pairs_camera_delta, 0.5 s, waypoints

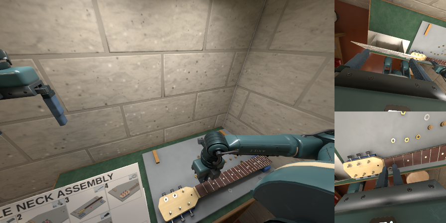R 150 279 464, -2 85 53, 93 -18 32, 14. L -314 32 254, 0 85 53, 93 -20 32, 110. Base. Head -22 32. Camera 610, 0 -85 -53

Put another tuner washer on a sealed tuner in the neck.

R: position x=-79 y=+31 z=+3 rotation rx=+0.0 ry=+0.1 rz=-0.1 grip=-2 | L: position x=+0 y=+0 z=+0 | base forward=+0 left=+0 turn_left=+0.0
